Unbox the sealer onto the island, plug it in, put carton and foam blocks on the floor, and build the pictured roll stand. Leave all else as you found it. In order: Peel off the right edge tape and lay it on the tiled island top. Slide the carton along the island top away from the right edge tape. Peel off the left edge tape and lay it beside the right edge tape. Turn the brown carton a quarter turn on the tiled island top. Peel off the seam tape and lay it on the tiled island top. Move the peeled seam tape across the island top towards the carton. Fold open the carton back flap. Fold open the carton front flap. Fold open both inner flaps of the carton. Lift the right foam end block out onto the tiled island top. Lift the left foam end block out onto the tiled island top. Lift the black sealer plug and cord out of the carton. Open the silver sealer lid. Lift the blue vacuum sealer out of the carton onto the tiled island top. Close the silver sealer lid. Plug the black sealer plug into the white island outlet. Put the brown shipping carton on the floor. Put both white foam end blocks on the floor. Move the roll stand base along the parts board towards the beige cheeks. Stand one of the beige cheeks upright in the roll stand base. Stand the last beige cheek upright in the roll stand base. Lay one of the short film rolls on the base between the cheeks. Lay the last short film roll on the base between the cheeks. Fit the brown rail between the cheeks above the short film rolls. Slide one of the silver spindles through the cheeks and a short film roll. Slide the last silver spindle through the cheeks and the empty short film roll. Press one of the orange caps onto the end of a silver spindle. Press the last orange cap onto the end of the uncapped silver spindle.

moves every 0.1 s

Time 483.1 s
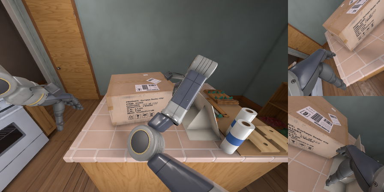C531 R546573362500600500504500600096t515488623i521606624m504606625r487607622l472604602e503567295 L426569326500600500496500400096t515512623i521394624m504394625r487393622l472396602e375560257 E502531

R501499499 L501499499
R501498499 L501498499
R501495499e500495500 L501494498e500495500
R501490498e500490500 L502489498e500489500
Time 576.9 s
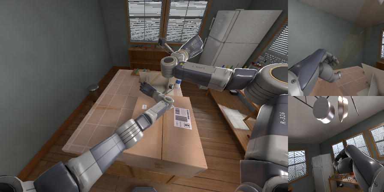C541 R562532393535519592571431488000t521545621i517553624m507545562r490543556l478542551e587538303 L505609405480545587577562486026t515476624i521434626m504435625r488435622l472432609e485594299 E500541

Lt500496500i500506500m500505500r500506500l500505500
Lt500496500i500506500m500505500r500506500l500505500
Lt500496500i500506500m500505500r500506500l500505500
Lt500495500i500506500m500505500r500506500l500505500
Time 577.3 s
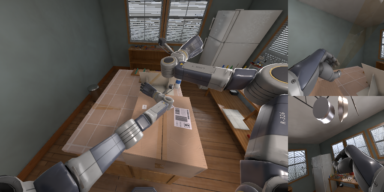C541 R562532393535519592571431488000t521545621i517553624m507545562r490543556l478542551e587538303 L505609405480545587577562486015t515472624i521442626m504441625r488443622l472439609e485594299 E500541

Lt500495500i500506500m500505500r500506499l500505500
Lt501500500i500506500m500505500l500505500
Rt499539471i511453461 Lt500501500m500505500r500501500l501505500
Lt503477493i499511495m500504498r500503499l501506500
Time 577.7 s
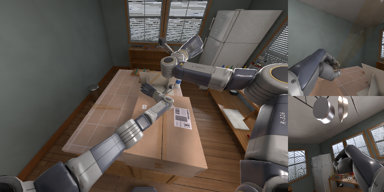C541 R562532393535519592571431488000t521545621i517553624m507545562r490543556l478542551e587538303 L505609405480545587577562486009t515471625i521447626m504447626r488447622l472444609e484594299 E500541

Lt506457479i498520489m501508494r501505498
Lt509446465i498527483m501512492r501508496
Lm501513492
Lt510446464i497529483m501515492l500502500
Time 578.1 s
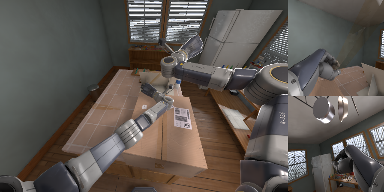C541 R562532393535519592571431488000t521545621i517553624m507545562r490543556l478542551e587538303 L505609405480545587577562485005t514468624i521449625m503448624r487448622l473449609e484594299 E500541

R501497496
hold
hold
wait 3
Rt498539471i511453460
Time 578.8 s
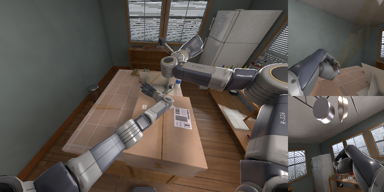C541 R562532393535519592571431488000t521545621i517553624m507545562r490543556l478542551e588538303 L505609405480546587577562485004t514468624i521450625m506449624r487448621l473451609e484594299 E500541

hold
hold
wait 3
R494500498500501501500 L491497498500499494500
R486503500500502503500 L482496500498499488500
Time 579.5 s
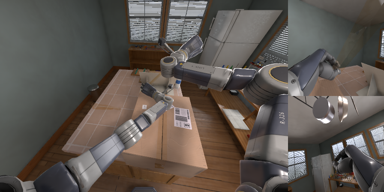C541 R562532393535519592571431488000t521545621i517554624m507545562r490543556l478542551e586538304 L505609405481546587578561485004t514468624i521450625m506449624r487448621l473451609e482596299 E500541

R477507502499502504500 L472496502497499482500
R469510503498502504500t497538472i511452459e472508515 L464498503497499478500
R466512504498502505500e469509515 L459503504496498477500t510445463i497527484m499513493
R466514505498502506500e467511514 L460506506496499478500
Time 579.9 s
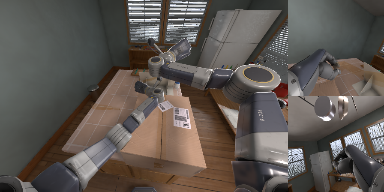C541 R551536395536523590575435486000t519546621i516554624m507545562r490543556l478542551e574542311 L494607407495553585592536483004t514468624i521450625m506449624r487449621l473451609e470604300 E500541

R469516505498502507500e468513512 L463509505496499479500
R472518504499502507500e468514510 L467508505497499480500
R474519502499502507500e468514508 L469509505497499481500
R474520502498501507500e469513506 L470511505497499481500
